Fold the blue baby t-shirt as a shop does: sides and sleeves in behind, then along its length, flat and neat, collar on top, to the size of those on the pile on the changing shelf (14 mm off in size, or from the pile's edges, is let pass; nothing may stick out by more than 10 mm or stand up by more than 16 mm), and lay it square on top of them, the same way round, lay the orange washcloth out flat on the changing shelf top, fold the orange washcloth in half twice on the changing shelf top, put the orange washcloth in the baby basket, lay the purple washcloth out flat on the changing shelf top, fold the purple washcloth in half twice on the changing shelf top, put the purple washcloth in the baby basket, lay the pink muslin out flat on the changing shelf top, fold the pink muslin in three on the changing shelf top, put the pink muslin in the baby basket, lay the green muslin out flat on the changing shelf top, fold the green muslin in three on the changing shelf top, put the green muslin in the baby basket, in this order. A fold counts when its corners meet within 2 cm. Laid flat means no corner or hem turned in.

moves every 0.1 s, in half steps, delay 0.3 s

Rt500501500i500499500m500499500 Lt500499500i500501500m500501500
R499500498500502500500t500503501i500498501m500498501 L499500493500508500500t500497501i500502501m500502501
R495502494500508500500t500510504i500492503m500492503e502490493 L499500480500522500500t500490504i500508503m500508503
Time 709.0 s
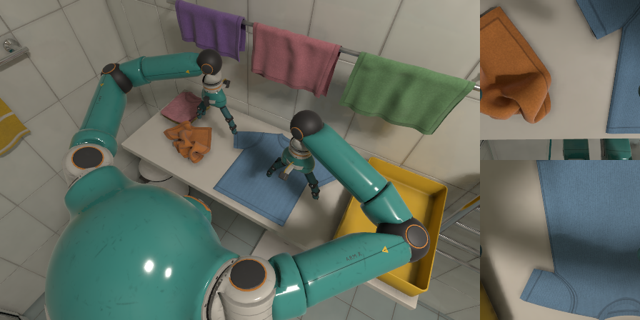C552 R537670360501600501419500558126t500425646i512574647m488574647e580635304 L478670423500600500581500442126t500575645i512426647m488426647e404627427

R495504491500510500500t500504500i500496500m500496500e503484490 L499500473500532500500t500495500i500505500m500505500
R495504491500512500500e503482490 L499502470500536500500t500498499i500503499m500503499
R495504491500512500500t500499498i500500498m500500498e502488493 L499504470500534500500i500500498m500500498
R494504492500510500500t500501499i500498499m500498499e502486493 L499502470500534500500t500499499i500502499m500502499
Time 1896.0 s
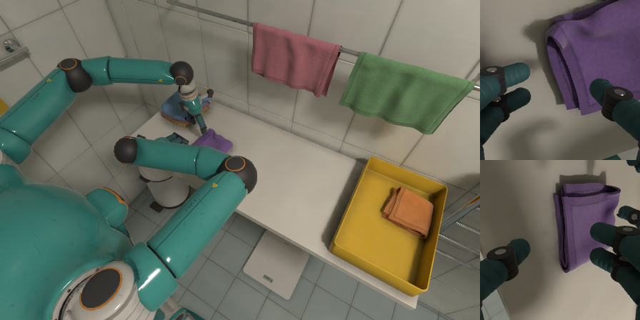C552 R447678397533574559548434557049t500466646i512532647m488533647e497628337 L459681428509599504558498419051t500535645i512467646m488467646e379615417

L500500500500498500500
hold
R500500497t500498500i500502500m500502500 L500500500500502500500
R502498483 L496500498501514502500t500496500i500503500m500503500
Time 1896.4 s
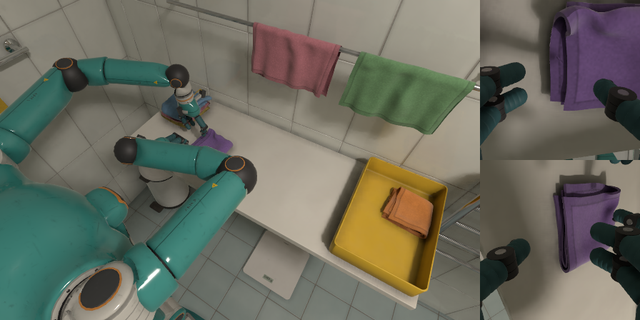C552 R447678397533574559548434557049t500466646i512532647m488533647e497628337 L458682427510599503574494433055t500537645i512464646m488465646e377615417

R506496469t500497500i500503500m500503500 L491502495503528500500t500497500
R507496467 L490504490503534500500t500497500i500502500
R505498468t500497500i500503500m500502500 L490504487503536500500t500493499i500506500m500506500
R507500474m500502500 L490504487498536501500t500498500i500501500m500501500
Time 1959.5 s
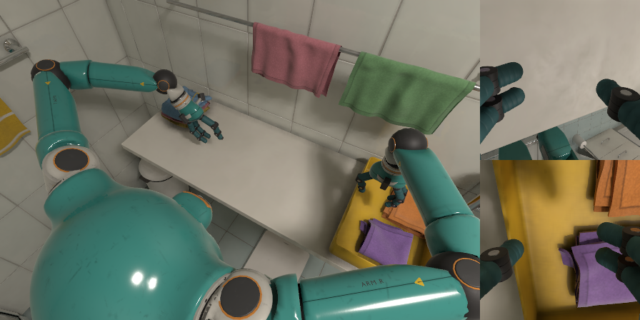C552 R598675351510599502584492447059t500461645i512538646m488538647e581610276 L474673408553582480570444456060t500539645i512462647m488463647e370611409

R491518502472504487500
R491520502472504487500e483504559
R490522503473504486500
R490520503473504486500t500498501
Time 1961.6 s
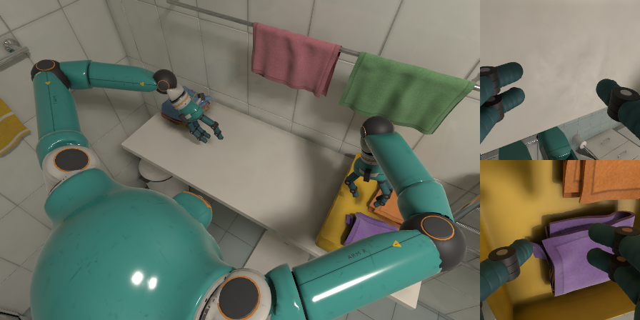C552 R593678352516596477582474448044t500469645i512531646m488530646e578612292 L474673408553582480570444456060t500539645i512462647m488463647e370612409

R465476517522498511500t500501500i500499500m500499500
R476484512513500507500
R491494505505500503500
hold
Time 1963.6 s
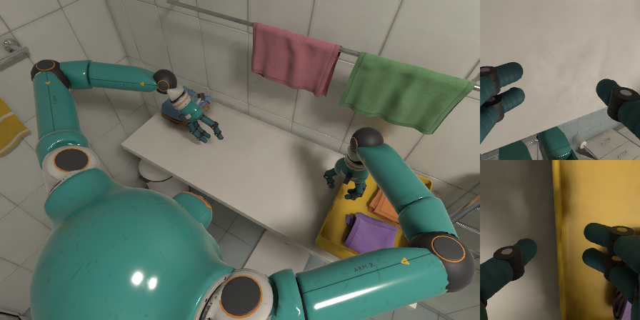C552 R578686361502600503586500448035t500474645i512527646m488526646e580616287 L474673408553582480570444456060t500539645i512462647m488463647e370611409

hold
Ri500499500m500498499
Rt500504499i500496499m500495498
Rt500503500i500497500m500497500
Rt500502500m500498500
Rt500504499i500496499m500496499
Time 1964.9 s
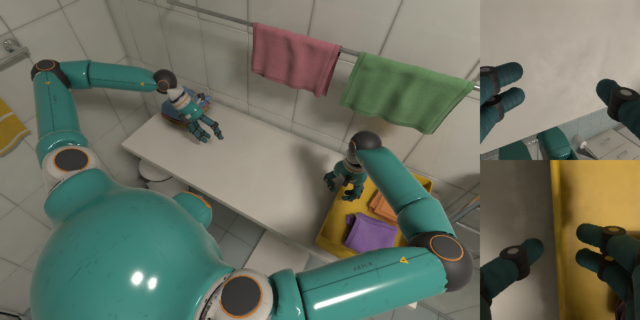C552 R578687361502600503586500448023t500479645i512520646m488519646e580616287 L474673408553582480570444456060t500539645i512462647m488463647e370611409

Rt500501500i500499500m500499500
Rt500503499i500497499m500497499
Rt500499501i500501501m500501501
Rt500502500i500498500m500499500
Rt500501501i500498501m500498501
Rt500501500i500498500m500498500
Rt500505499i500496499m500496499
Rt500501500i500499500m500499500
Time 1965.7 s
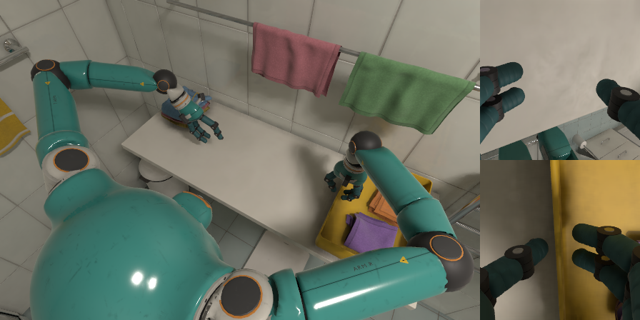C552 R578687361502600503586500448018t500482645i512517646m488517646e580616287 L474673408553582480570444456060t500539645i512462647m488463647e370611409

Rt500504499i500497499m500497499
Rt500499500i500501500m500501500
Rt500502500i500498500m500498500
Rt500501501i500498501
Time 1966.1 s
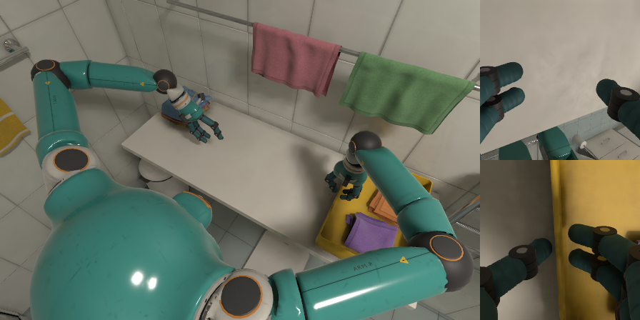C552 R578687361502600503586500448010t500486645i512513646m488513646e580616287 L474673408553582480570444456060t500539645i512462647m488463647e370611409

Rt500501500i500499500m500499500
Rt500504499i500496499m500497499
Rt500501500i500499500m500500501
Rt500503499i500497499m500498499
Rt500503501i500497501m500497501
Ri500496501m500496501
Rt500497501i500496501m500497501
Rt500497500i500497500m500495500
Rt500503499i500498499m500498499
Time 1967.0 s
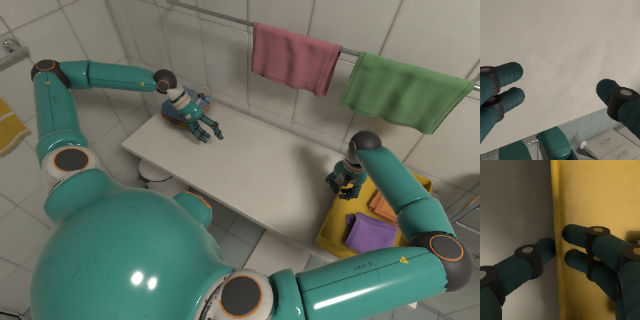C552 R577687362502600503586500448003t500490645i512509647m488510647e580616287 L474673408553582480570444456060t500539645i512462647m488463647e370611409

Rt500508498i500496498m500496498
Rt500511496i500494497m500495497
Ri500493497m500494497
hold
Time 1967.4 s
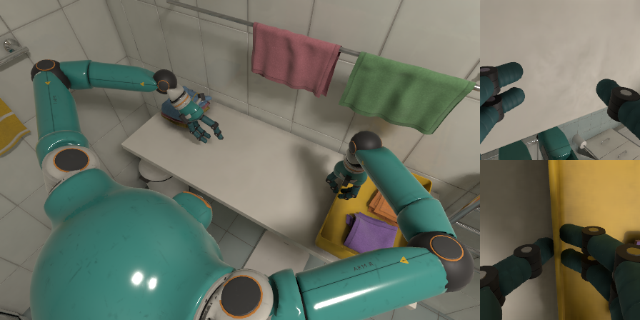C552 R578687361502600503586500448000t500490645i512507647m488507647e580616287 L474673408553582480570444456060t500539645i512462647m488463647e370611409

R503500498
R508500497
R511500494
R511500494
R511500494
R511500494
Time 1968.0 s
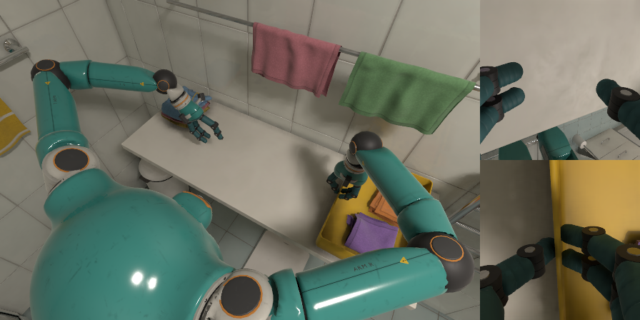C552 R578688361502600503586500448000t500490645i512507647m488507646e580616286 L474673408553582480570444456060t500539645i512462647m488463647e370611409

R511500494
R511500494
R511500494
R511500494
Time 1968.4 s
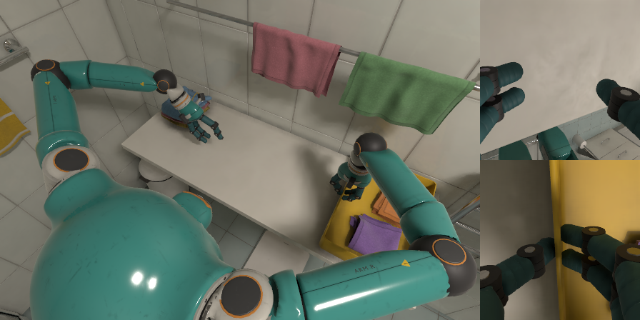C552 R581688360502600503586500448000t500490645i512507647m488507646e581616285 L474673408553582480570444456060t500539645i512462647m488463647e370611409

R511500494
R511500494
R511500494
R511500494500502500500
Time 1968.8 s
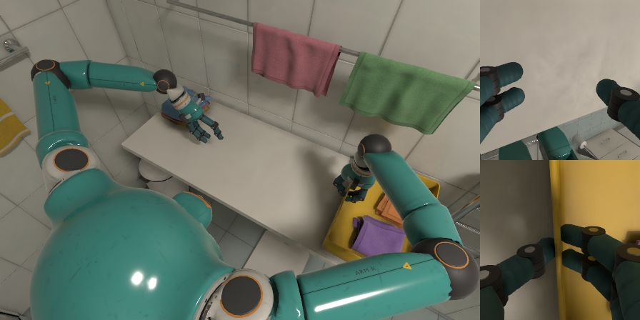C552 R583688358502600503586500448000t500490645i512507647m488507646e581616283 L474673408553582480570444456060t500539645i512462647m488463647e370611409

R511500494
R512500493
R509500495
hold
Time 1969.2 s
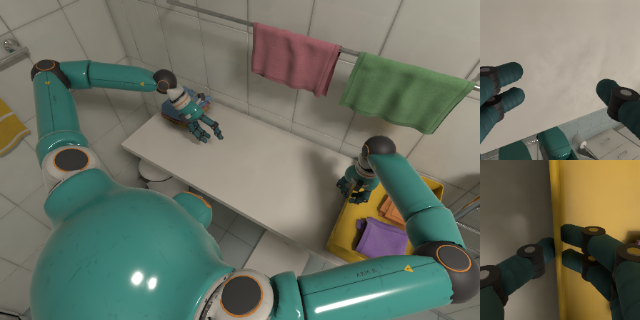C552 R585688357502600503585500447000t500490645i512507647m488507646e581616282 L474673408553582480570444456060t500539645i512462647m488463647e370611409

hold
R500500500
hold
Rt500504498i500496498m500497499
Rt500499500i500499500m500499500
Rt500498500i500502500m500502500
Rt500498500i500503500m500503500
R500500500500498500500t500500499i500501500m500501500
Rt500499500i500502500m500502500
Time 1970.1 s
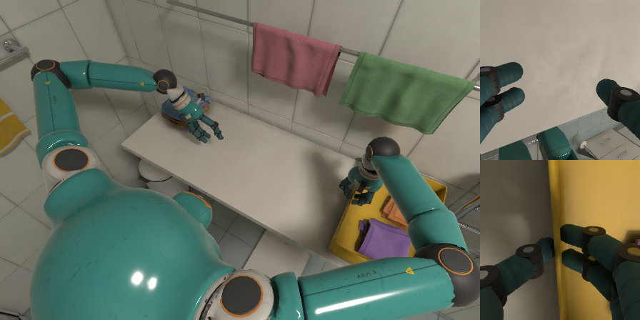C552 R587688356502600503585500447003t500488645i512508647m488508646e581616282 L474673408553582480570444456060t500539645i512462647m488463647e370611409

Rt500492500i500509500m500508500
Rt500487500i500513500m500513500
R500488500t500493500i500508500m500507500
R499468498t500494500i500508500m500508500
R499452498t500496500i500506500m500506500
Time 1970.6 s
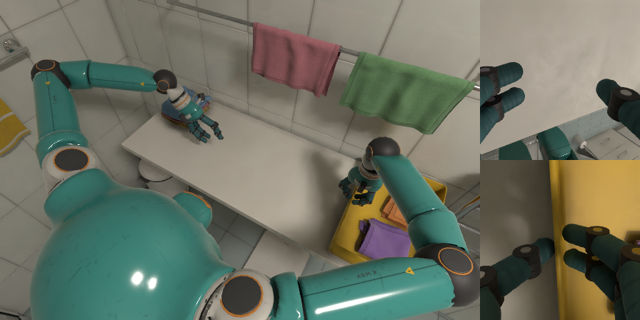C552 R587687356502600503586500448008t500486645i512512647m488511646e581616282 L474673408553582480570444456060t500539645i512462647m488463647e370611409

R499448496
R499458496497492500500t500497500i500503500m500503500
R498478494496478498500m500502500
R498492494495470497500t500498500i500502500m500502500
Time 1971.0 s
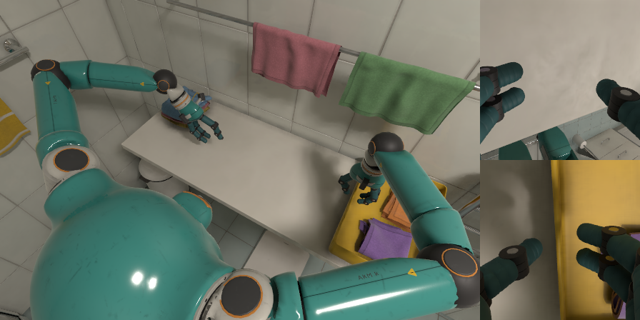C552 R586682356502600503585500448029t500476645i512523647m488522646e581614281 L474673408553582480570444456060t500539645i512462647m488463647e370611409

R500496490493466495500
R498496488495466494500t500498500m500502500
R496496485496466495500t500499500i500501500
R498498484495466497500t500498500i500502500m500502500
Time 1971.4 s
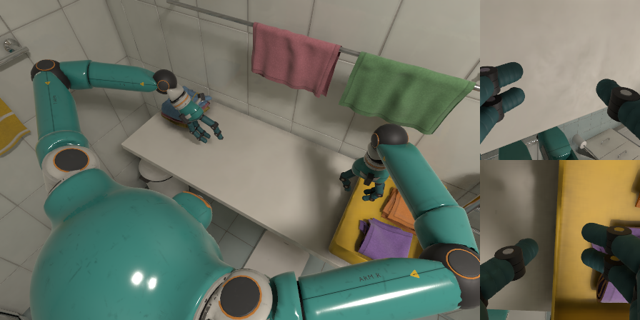C552 R586676354504600500593497463036t500473645i512526647m488526647e581611280 L474673408553582480570444456060t500539645i512462647m488463647e370611409

R498500484493466495500t500499500e499490493
R498500484493466495500t500498500i500502500m500502500
R496498483495466494500t500499500m500501500
R496498483495466494500t500498500m500501500
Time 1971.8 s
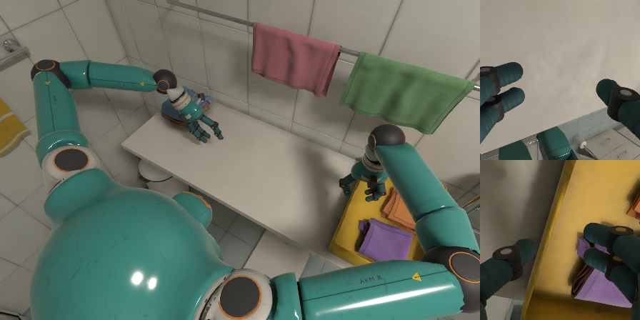C552 R586675351507600498599492488040t500471645i512528647m488528647e581610278 L474673408553582480570444456060t500539645i512462647m488463647e370612409

R496500485493466495500t500499500i500501500m500501500
R497500487493468498500t500498500i500502500m500502500
R497500487493468498500
R498502488492466496500t500498500i500502500m500502500
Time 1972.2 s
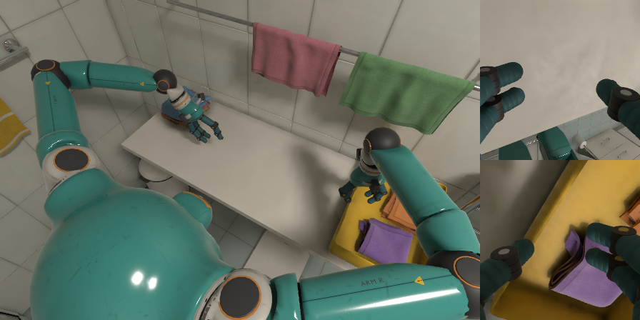C552 R585675348513599496598488514043t500469645i512529647m488529647e581609276 L474673408553582480570444456060t500539645i512462647m488463647e370611409

R497502490490466497500
R497502490489466499500t500498500i500502500m500502500
R496504488490466497500
R496506488490466497500t500498500i500502500m500502500
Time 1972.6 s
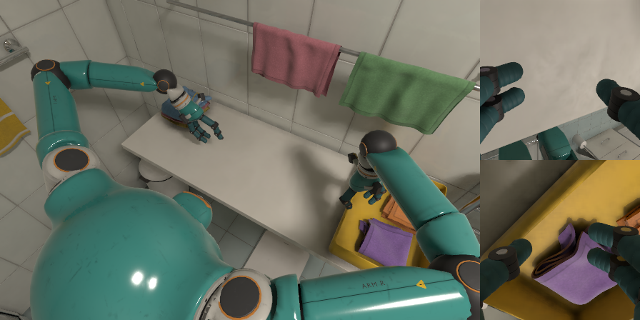C552 R585675345515599494593488536046t500468645i512531647m488531647e581609275 L474673408553582480570444456060t500539645i512462647m488463647e370611409

R498506488490466497500m500502500
R497506490490466497500t500498500i500502500m500502500
R497506490490466497500i500502500m500502500e499494498
R497506490490466497500t500498500i500503500m500502500
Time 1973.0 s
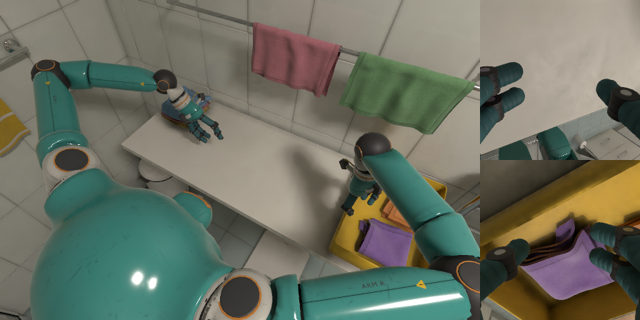C552 R584676342519598490578491561050t500466645i512533647m488533647e581609275 L474673408553582480570444456060t500539645i512462647m488463647e370612409

R497506490490468497500i500502500m500502500
R498508491493474498500
hold
hold
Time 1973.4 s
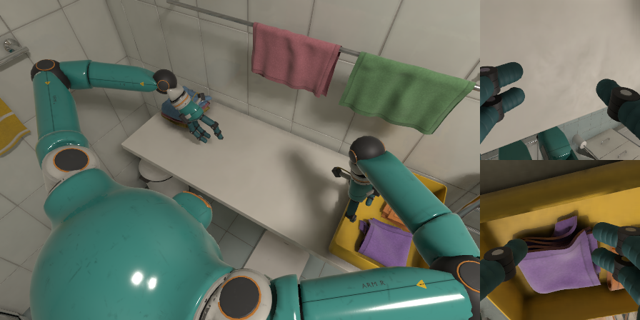C552 R583677341523597489563494578053t500464645i512535647m488535647e581608275 L474673408553582480570444456060t500539645i512462647m488463647e370611409

hold
R513504500511498501500t500502500i500498500m500498500
R524510501524496501500t500506499i500495499m500496499
R529512498531496503500t500501500i500499500m500499500
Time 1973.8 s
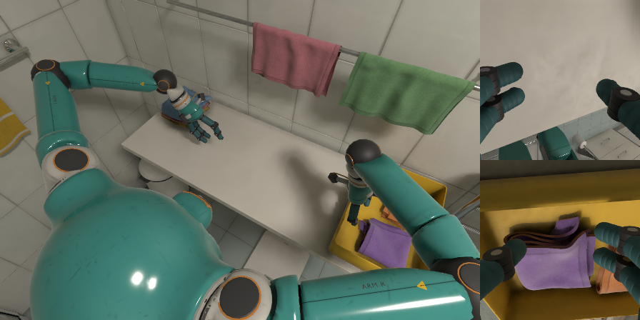C552 R583678339525596489553496585055t500463645i512536647m488536647e581609274 L474673408553582480570444456060t500539645i512462647m488463647e370611409

R526514497532496502500t500504500i500496500m500496500
R524514498532496502500t500501500i500499500m500499500
R520516499532496502500t500505500i500496500m500497500
R517516499532496502500t500501500i500499500m500499500
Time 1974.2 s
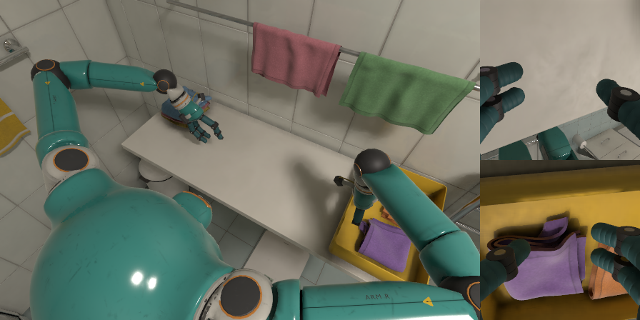C552 R588680340524597506551482584050t500467645i512533646m488533646e581609262 L474673408553582480570444456060t500539645i512462647m488463647e370611409

R512516498530496502500t500504500i500496500m500497500
R507518499518498501500t500501500i500499500m500499500
R504522499t500504500i500496500m500497500
R503526500t500499500i500501500m500499500
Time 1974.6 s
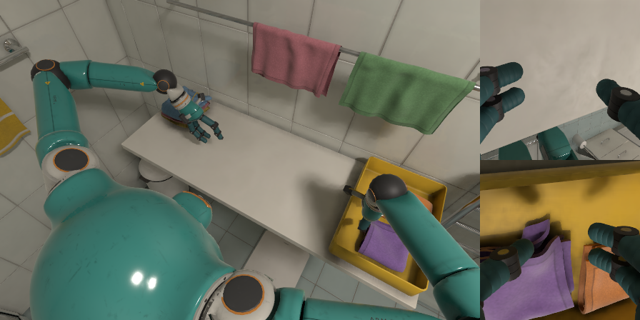C552 R592683340522593529549464579044t500470645i512530646m488531646e579609250 L474673408553582480570444456060t500539645i512462647m488463647e370611409

R503528500i500500501m500501500
R503526500i500501500m500500501
R502524499t500500501i500499500
R503518500m500498500
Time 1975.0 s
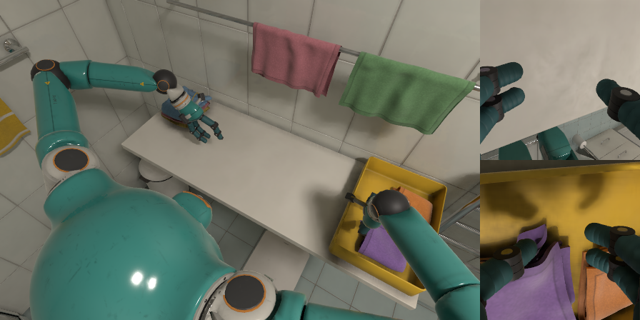C552 R593688340522591534548459578040t500472645i512528647m488529646e580611250 L474673409553582480570444456060t500539645i512462647m488463647e370611409

R501512502
R502506503
R504502505
R503500508
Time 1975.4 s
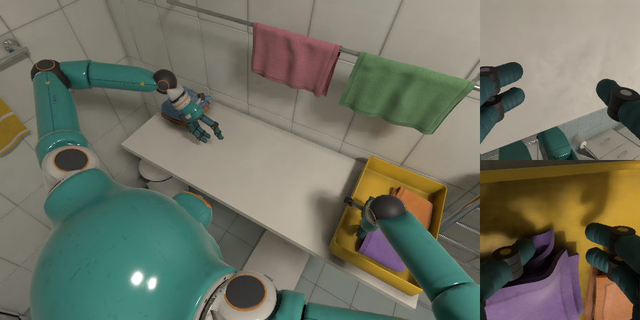C552 R593692340522591534548459578041t500471646i512528647m488529647e580612251 L474673408553582480570444456060t500539645i512462647m488463647e370611409

R503500508
R505500509t500499499
R506500511
R507500512
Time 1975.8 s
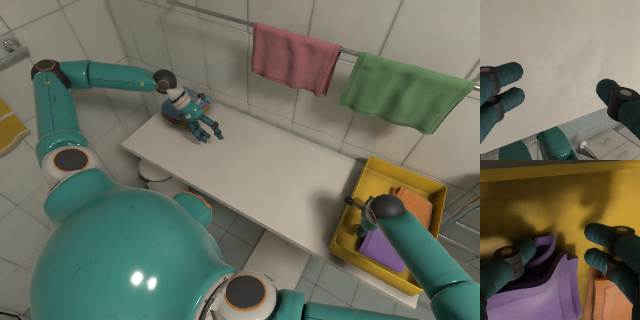C552 R594693341522591534548460578039t500471646i512528647m488528647e580613252 L474673408553582480570444456060t500539645i512462647m488463647e370611409

R507500512
R506500511
R504500512
R506500511t500500501
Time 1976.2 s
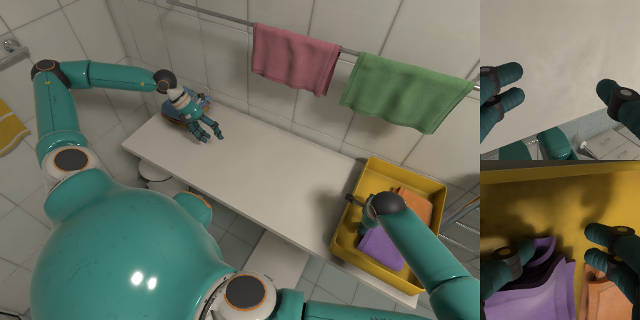C552 R595693343522591534548460578040t500471645i512528647m488528647e581614254 L474673408553582480570444456060t500539645i512462647m488463647e370611409

R506500511e502496512
R506498511
R505494509501500502500
R505492506
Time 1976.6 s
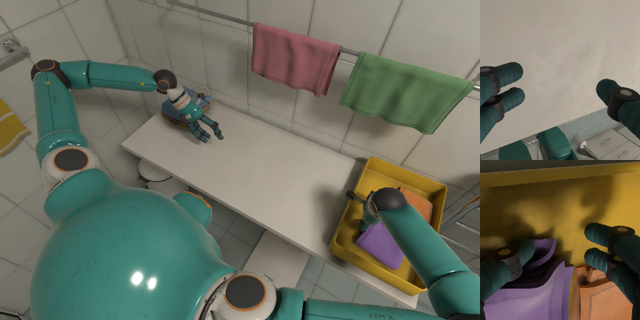C552 R596693346522591534548460578040t500470645i512528647m488528647e581615256 L474673408553582480570444456060t500539645i512462647m488463647e370611409

R505488506
R505486509
R505486509
R506486511
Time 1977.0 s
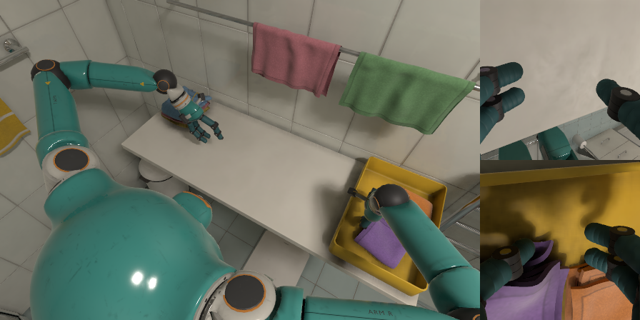C552 R598692348521591535549460577040t500470646i512528647m488528647e581614258 L474673408553582480570444456060t500539645i512462647m488463647e370611409

R506486511
R507484512
R506484513
R503484510
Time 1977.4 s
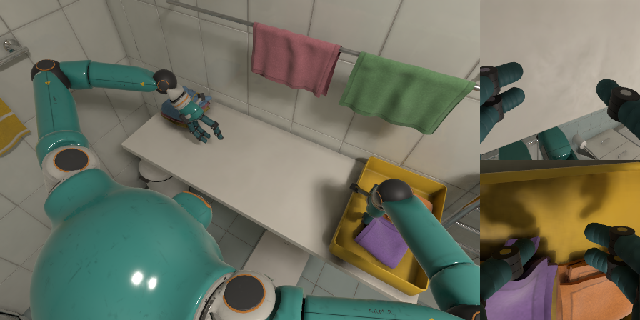C552 R599689350521591535549459577040t500470646i512528647m488528647e582613259 L474673408553582480570444456060t500539645i512462647m488463647e370611409

R501484507497500500500t500498500i500502500m500502500
R495484504489502499500
R490486500478502497500t500497500i500504500m500504500
R483484495473504498500
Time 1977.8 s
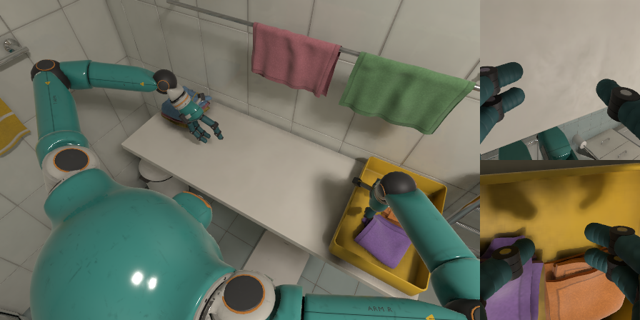C552 R600685352521592534549460577040t500470646i512528647m488528647e582613261 L474673408553582480570444456060t500539645i512462647m488463647e370611409

R476484489470504498500t500497500i500504500m500503500
R469484481470504498500t500497500m500503500
R466484476470504498500t500496500i500503500m500503500
R462484472472504500500i500503500m500503500
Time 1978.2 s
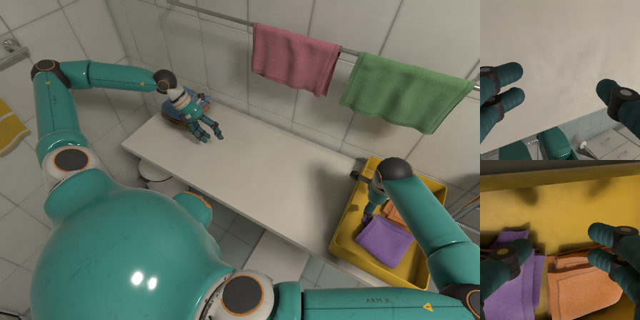C552 R597682351523595519550472582047t500468646i512531647m488532647e582611268 L474673409553582480570444456060t500539645i512462647m488463647e370611409

R461486470473504498500
R474490480483502498500
Rm500501500
R500500500498500501500
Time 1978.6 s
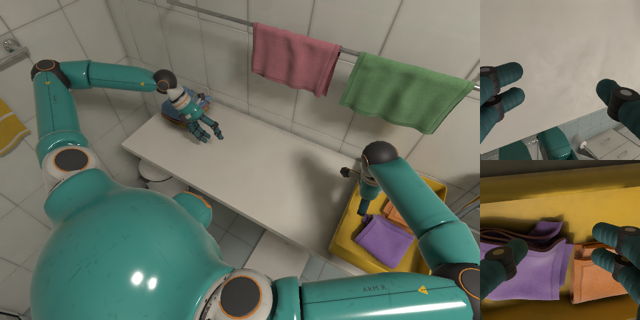C552 R589678345524597498552489584054t500464646i512535647m488535647e581609274 L474673408553582480570444456060t500539645i512462647m488463647e370611409

hold
hold
R521514507499498511500t500505500i500496500m500496500
R542528515497496522500t500510500i500491500m500491500
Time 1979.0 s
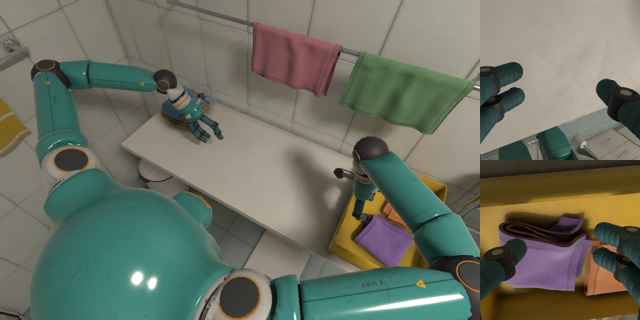C552 R587677343524597493553493585055t500464646i512535647m488535646e581609275 L474673408553582480570444456060t500539645i512462647m488463647e370611409

R549534517498496527500t500512500i500488500m500488500
R542532515498494527500t500502500i500498500m500499500
R533530509497494525500t500506498i500495499m500496499
R521530507499494524500t500506500i500493500m500493500
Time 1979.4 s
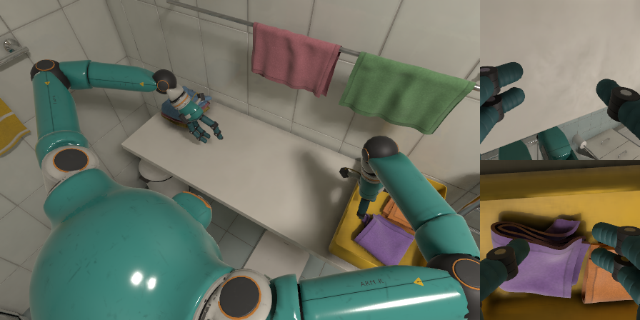C552 R593681345513599492552500586043t500470646i512530647m488530647e582613278 L474673408553582480570444456060t500539645i512462647m488463647e370611409

R510530503498498514500t500510500i500488500m500488500
R504530502t500504500i500495500
R500528500500500500500t500504500i500495500m500495500e499506506
R500528500t500503499i500498499m500499499
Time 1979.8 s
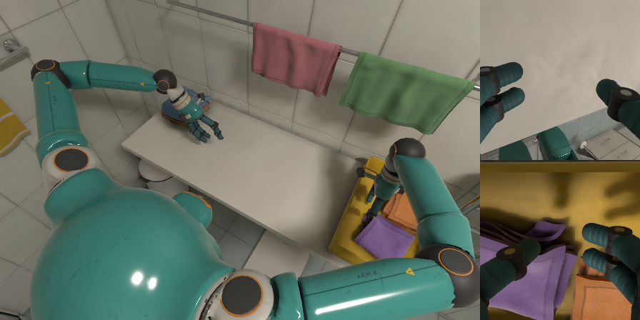C552 R598688347495599491547511587028t500478645i512522647m488523646e581618283 L474673408553582480570444456060t500539645i512462647m488463647e370611409

R500524500t500506499i500495499m500498499
R500526497t500501500i500499500m500499500
R500514500t500502499i500498499m500497499
R500506500t500499500i500500501m500501500
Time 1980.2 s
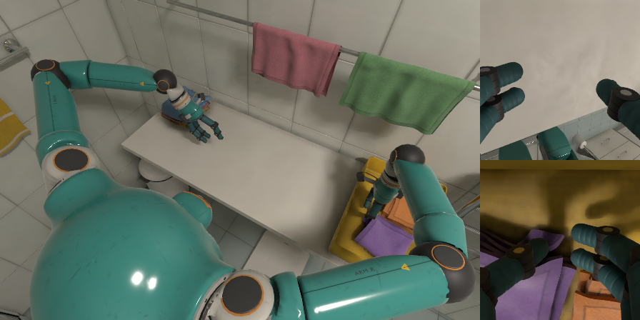C552 R598693347495599490547511587017t500483645i512517646m488516646e581619283 L474673408553582480570444456060t500539645i512462647m488463647e370611409

Rt500498501m500500501
hold
R500500500t500500501i500499500m500498501
R499500498498500501500t500502499i500497499m500499499
R499500498497500502500t500507498i500494498m500495498
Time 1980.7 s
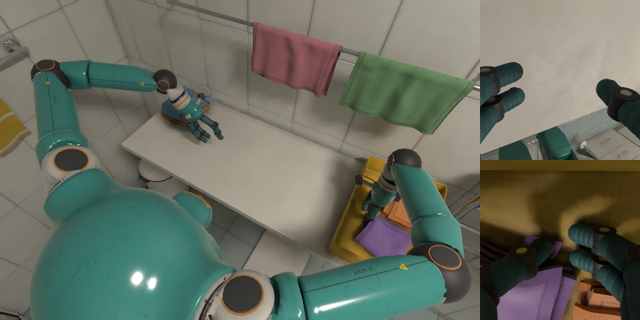C552 R599696347495599490547511587014t500484645i512515647m488515647e581621284 L474673408553582480570444456060t500539645i512462647m488463647e370611409

R499500498t500510496i500491497m500493497
R499500498498500501500t500507497i500494498m500495498
R499500496496502501500t500496502i500503501m500503501
Rt500498502i500501501m500501501
R498500497497500502500t500504499i500497499m500497499
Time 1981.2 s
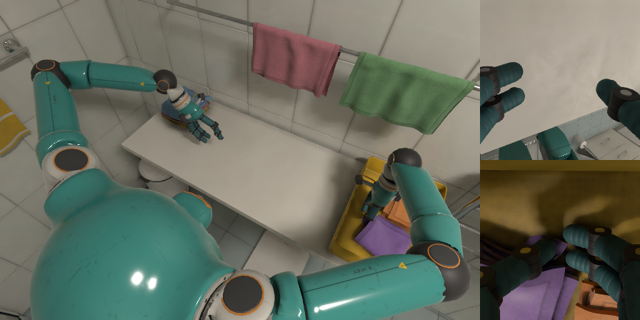C552 R598696347494599489547513587000t500492642i512508645m488510644e581621284 L474673408553582480570444456060t500539645i512462647m488463647e370611409

R498500497497500502500t500509496i500493497m500493498
Rt500508497i500493498m500493498
hold
Rt500504499i500496499
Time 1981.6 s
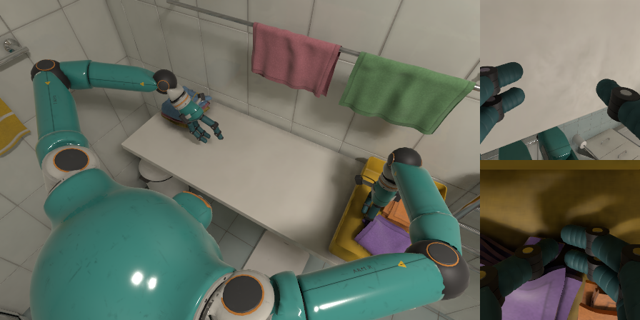C552 R598696346492599487548515587001t500491643i512508645m488510645e581621285 L474673408553582480570444456060t500539645i512462647m488463647e370611409

Rt500505498i500495498m500497499
Rm500496499
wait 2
Ri500495498
hold
Rt500505498
hold
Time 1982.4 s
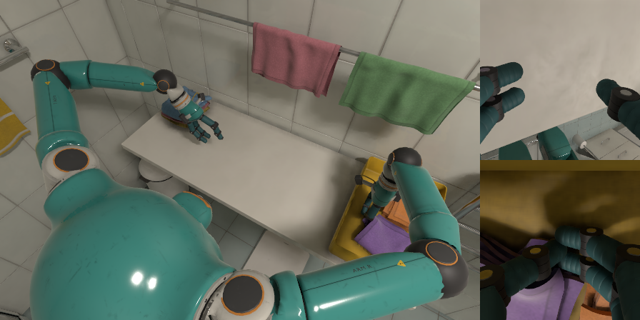C552 R598696346492599486548516586000t500497642i512504644m488504644e581621285 L474673408553582480570444456060t500539645i512462647m488463647e370611409

hold
R500494497i500494498m500496499
R500488497
R500484497
R499486496t500506497
R501486494i500494498m500496498
R502486496502500499500
R502486496508502491500
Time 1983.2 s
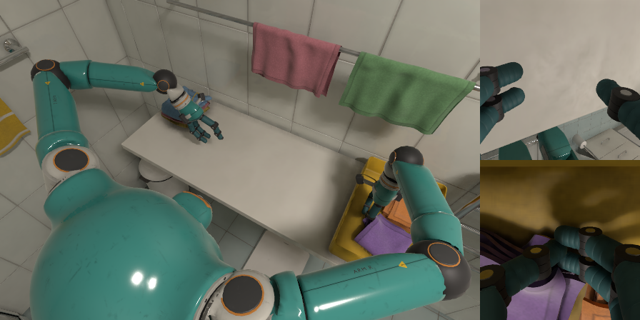C552 R598694345492599486548516586000t500497642i512504645m488504644e581620284 L474673408553582480570444456060t500539645i512462647m488463647e370611409

R499484496518504483500
R498484494522504480500
R499486493522504480500
R498486494522504480500
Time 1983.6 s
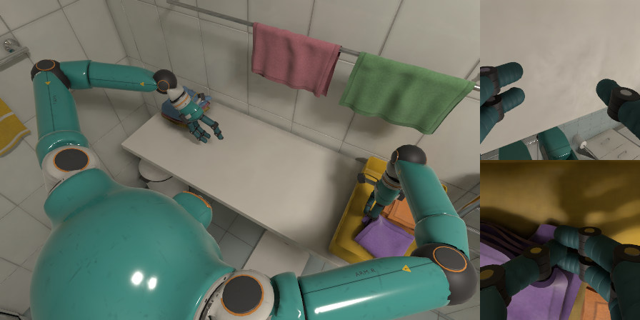C552 R598691344495599488549513586000t500497642i512504645m488504644e582618281 L474673409553582480570444456060t500539645i512462647m488463647e370611409

R498486494522504480500
R499486493522504480500
R499488493521504481500
R499494498513502490500
